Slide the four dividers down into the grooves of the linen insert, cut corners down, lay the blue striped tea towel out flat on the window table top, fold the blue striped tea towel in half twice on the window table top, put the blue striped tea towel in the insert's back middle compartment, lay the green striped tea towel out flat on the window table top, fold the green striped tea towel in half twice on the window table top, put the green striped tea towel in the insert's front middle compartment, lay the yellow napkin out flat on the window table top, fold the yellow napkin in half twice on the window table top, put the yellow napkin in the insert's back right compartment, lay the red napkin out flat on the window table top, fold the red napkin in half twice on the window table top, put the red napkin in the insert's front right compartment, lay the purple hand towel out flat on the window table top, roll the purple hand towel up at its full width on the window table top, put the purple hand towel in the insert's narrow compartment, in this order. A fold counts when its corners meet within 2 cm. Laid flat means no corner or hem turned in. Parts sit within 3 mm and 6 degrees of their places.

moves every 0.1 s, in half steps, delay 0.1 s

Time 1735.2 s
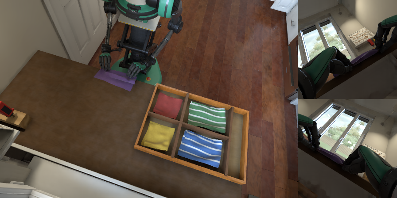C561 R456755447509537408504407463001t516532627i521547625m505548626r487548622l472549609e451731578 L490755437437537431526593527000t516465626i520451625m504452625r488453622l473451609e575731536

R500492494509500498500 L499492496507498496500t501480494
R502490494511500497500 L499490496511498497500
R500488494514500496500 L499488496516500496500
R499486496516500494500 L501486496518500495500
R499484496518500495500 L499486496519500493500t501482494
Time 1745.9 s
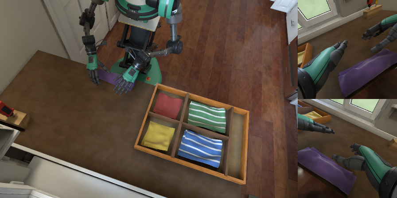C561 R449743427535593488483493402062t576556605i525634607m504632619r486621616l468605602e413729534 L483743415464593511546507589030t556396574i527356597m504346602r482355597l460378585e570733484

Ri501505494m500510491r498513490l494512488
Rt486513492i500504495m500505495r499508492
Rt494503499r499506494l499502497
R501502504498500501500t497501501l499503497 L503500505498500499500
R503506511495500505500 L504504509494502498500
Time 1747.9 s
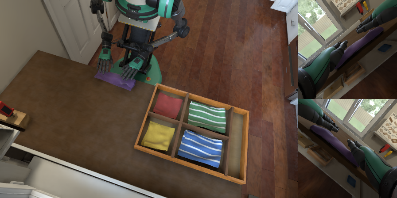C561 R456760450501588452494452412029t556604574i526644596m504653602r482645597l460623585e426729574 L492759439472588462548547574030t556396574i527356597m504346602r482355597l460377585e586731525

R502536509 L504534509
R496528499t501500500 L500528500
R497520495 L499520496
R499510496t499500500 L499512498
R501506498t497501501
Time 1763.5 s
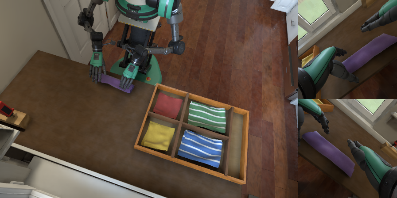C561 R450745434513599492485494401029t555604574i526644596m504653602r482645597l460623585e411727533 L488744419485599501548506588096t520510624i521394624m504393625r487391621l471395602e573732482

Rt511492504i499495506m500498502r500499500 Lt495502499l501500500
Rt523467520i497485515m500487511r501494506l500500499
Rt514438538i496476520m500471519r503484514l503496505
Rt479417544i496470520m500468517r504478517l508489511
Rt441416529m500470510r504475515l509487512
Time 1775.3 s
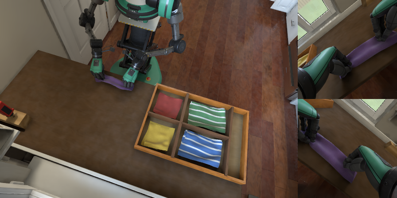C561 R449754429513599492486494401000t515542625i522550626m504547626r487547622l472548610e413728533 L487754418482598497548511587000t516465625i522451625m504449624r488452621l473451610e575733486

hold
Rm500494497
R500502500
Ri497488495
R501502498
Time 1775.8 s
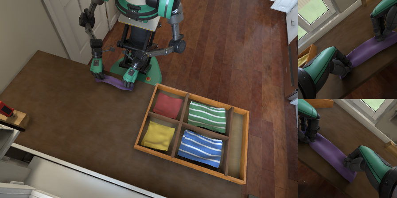C561 R449754429513599492486494401000t514545625i523550626m504547626r487547622l472548610e413728533 L487754418482598497548511587000t516465625i522451625m504449624r488452621l473451610e575733486

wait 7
R500502500
R500504500
hold
hold
hold
hold
hold
R501504502 L501508502
R503504505 L502508507
R504504509 L503508511
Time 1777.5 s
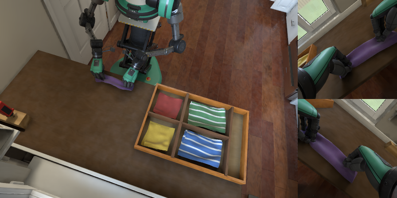C561 R449754429513599492486493401000t514545625i523550626m504547626r487547622l472548610e413729533 L487754418482598497548511587000t516465625i522451625m504449624r488452621l473451610e575733486

R502504513 L506508514
R503504518 L507508519
R505504520 L507506519
R505502520 L509506521
R507502521 L509506521
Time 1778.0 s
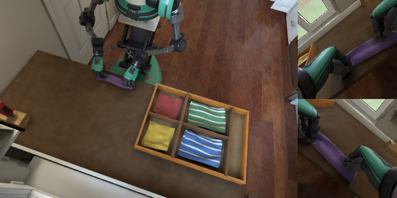C561 R451754433513599491486493401000t514545625i523550626m504547626r487547622l472548610e413729537 L488754422482598497548512587000t515465625i522451625m504449624r488451621l473451610e577733490

R507502521 L509506521
R507502521 L507506519
R507504521 L509506521
R507504521 L509506521
R507502521 L509506521
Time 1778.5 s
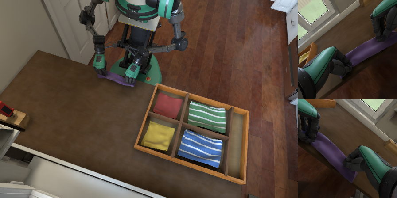C561 R452754438513599491486493401000t514545625i523550626m504547626r487547622l472548610e412729540 L490754427482598497548512587000t515465625i522451625m504449624r488451621l473451610e579733492

R507504519 L507506521
R506504516 L507506519
R504502514 L506506516
R503504511 L505506512
R502504507 L504506509
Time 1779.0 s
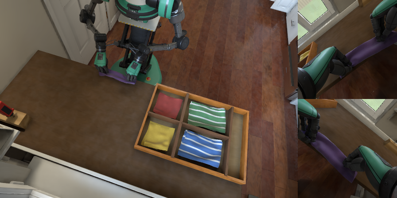C561 R454754442513599492486493401000t514545625i523550626m504547626r487547622l472548610e412729544 L491754431482598497548512587000t515465625i522451625m504449624r488451621l473451610e582733496

hold
R499504502
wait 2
R500494500t502517494i497490496m501496498r500501500l500502500
R499484502t502506497i498497498m500503499r500506500l499507501
R500474500t501494499i500507501m500508501r501506499l500511500
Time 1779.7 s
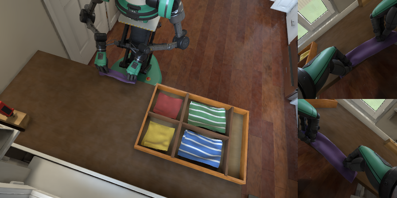C561 R454754443513599492486494401000t514544625i523550626m504547626r487547622l473549609e412729544 L491754432482598497548511587000t515465625i522451625m504449624r488451621l473451610e582733496

R500474500t501490500i499508500m500510500r500510500
R502484499t500491500i500507500m500506499r500508500
R501494498i499504499m500505499l500504500
Rt500498500
hold
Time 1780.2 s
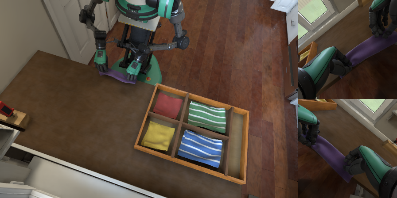C561 R454750443513599492486494401008t515535624i521559626m504558625r487559621l472560610e412729543 L491754432483598497548511587000t515465625i522451625m504449624r488451621l473451610e582733496

R500500500t500497500i500502500m500503500r500503500l500503500
R499498502496500499500t500492500i500508500m500508500r500508500l500507500
R501496504492498498500t500487500i500513500m500513500r500513500l501509500
R501494504487498494500t500484500i500516500m500514500r500511500l500512500
R500494506483498493500t500484500i500515500m500515500r500515500l500514500
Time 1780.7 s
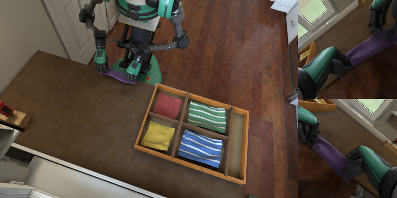C561 R454749443514598489486491401025t515527625i521567625m504567625r487568621l473569610e411728544 L491754432483598497548511587000t515465625i522451625m504449624r488451621l473451610e582733496

R502492507479498492500t500490500
R504490507477498492500l500507499
R504488509476498489500
R503490511476498489500
R501494511475498493500l500501500
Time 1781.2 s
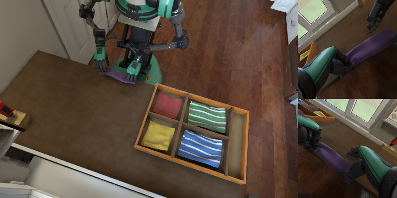C561 R455747444522594472487475404055t515512625i521582625m504582625r487582621l472584609e410726556 L491754432482598497548511587000t515465625i522451625m504449624r488451621l473451610e582733496

R504498509474500495500
R505504512475500499500
R504508514476500506500
R504510516475500507500
R506512516475500507500
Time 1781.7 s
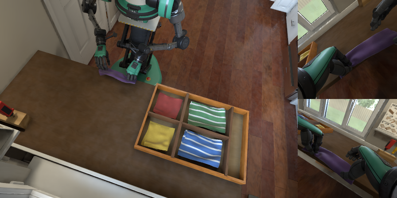C561 R456746446524585453487454412056t515512625i521582625m504582625r487583621l472585609e414725569 L491754432482598497548511587000t515465625i522451625m504449624r488451621l473451610e582733496

R506512516475500507500
R508514517475500507500
R506514516474500509500
R506514516476500510500
R503514511477500508500
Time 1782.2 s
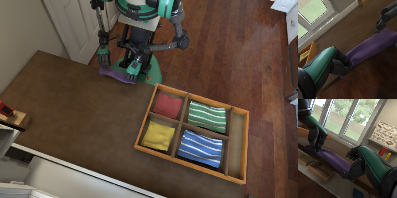C561 R457748450518573434491435425056t515512625i521582625m504582625r487583621l472585609e429725582 L491754432483598497548511587000t515465625i522451625m504449624r488451621l473451610e582733496

R504516509475500507500
R502518507475500507500
R503518505475500507500
R503518503475500507500
R501518504475500507500e565504489
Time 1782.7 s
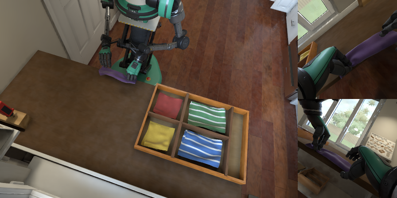C561 R458752452513557419497418443056t515512625i521582625m504582625r487583621l472585609e451726586 L491754432483598497548511587000t515465625i522451625m504449624r488451621l473451610e582733496

R503518505477500508500e556506485
R503518503477500508500e535508481
R498516493479500507500e509514476
R491510481484500504500e494518471
R490502470491500502500e481520472
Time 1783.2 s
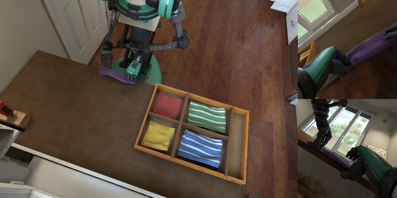C561 R458756452510541409503409459056t515512625i521582625m504582625r487583621l472585609e459728582 L491754432482598497548511587000t515465625i522451625m504449624r488452621l473451610e582732496

R491494466e472516475
R494486477e472508488
R496480491e479500502
R499480498e484498506
R501484498e488498505
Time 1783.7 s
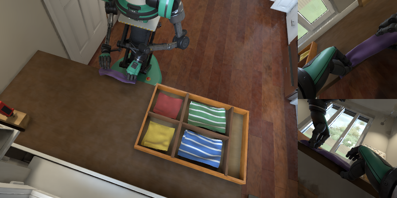C561 R456754446510537408504407463056t515512625i521582625m504582625r487583621l472585609e453731578 L491754432483598497548511587000t515465625i522451625m504449624r488452621l473451610e582733496

Re493500502
hold
hold
R500498500
Rt500503500i500497500m500497500r500497500l500497500
R499504502t500505500i500495500m500495500r500495500l500494500
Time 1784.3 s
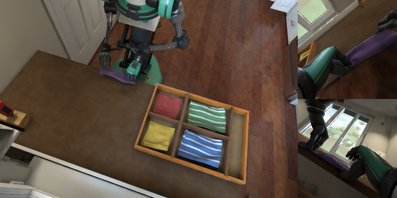C561 R456752446510537408503407463054t515512625i521581625m504582625r487582621l472584609e452731578 L491754432483598497548511587000t515465625i522451625m504449624r488452621l473451610e582733496

R498508501t500505500i500495500r500495500
R498510501t500504500i500495500m500495500r500495500l500495500
R500510500499502502500t500504500i500496500m500495500r500495500l500494500
R499510502t500504500i500496500m500495500r500495500l500494500
R501510504t500504500i500496500m500495500r500495500l500495500e494500500
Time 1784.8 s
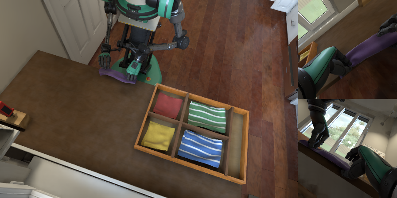C561 R456754446509537408504407463041t515518625i521574625m504574625r487574621l472575609e452731578 L491754432483598497548511587000t515465625i522451625m504449624r488452621l473451610e582733496

Rt500505500i500496500m500495500r500495500l500495500
Rt500505500i500496500m500495500r500495500l500495500
Rt500505500i500496500m500495500r500495500l500495500
Rt500505500i500496500m500495500r500495500l500495500
Rt500505500i500496500m500495500r500495500l501495500
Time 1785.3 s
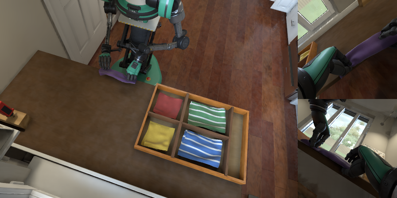C561 R456755447508537408504407463027t515525625i521568625m504566625r488566621l472567609e451731578 L491754432483598497548511587000t515465625i522451625m504449624r488452621l473451610e582733496

Rt500505499i500496500m500495500r500495500l501495500
Rt500506499i500496500m500495500r500495500l500495500
Rt500506500i500496500m500495500r500495500l500495500
Ri500496500m500495500r500495500l500495500
Rt499506500i500496500m500495500r500495500l500495500
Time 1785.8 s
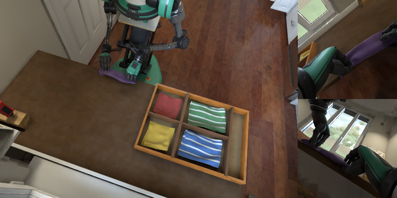C561 R456755447508537408504407463014t516530625i521561625m504557625r487557622l472558609e451731579 L491754432483598497548511587000t515465625i522451625m504449624r488452621l473451610e582733496

Rt499508499i500496500m500495500r500495500l500495500
Rt499509499i500495500m500495500r500495500l500495500
Rt499510499i500495500m500495500r500495500l500495500
R499498496498500499500t499510499i500495500m500495500r500495500l500496500
Rt499512499i500495500m500495500r500496500
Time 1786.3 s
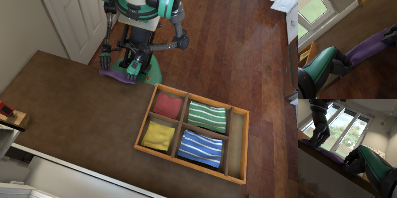C561 R456755448509538408504407463003t516534626i521554626m504550626r487549622l472550609e452731579 L491754432483598497548511587000t515465625i522451625m504449624r488452621l473451610e582733496

Rt499513498i500494499
Rt499513498i500494499
Rt500515496m501496498
Rt501526492i499490496m501493496
Rt502534488i498486494m501491495
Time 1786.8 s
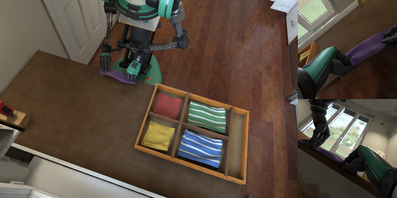C561 R456755448509537408504407463001t516535627i521552626m503550627r487547622l472549609e452731579 L491754432483598497548511587000t515465625i522451625m504449624r488452621l473451610e582733496

Rt502534487i498485494 L501504502
L502504507
L502504509
L504504509
L504502509
L503502511
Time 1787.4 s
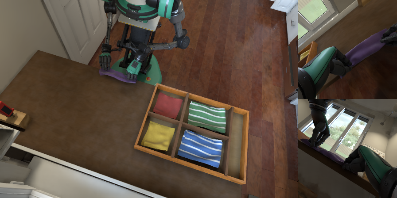C561 R456755448509537408504407463000t515535627i520551626m502550627r487548622l472549609e452731579 L492754433483598497548511587000t515465625i522451625m504449624r488452621l473451610e583733497

L504502509
L503500505
hold
L500500500
hold
